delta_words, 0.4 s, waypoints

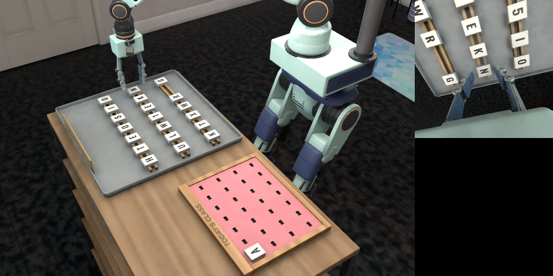R -275 892 1326, 1 100 -1, -85 0 -52, 58. Base. Camera 957, -1 66 75, 100 1 0

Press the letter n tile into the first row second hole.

R left 1 down 3 away 2 tipaway 0 B500500500
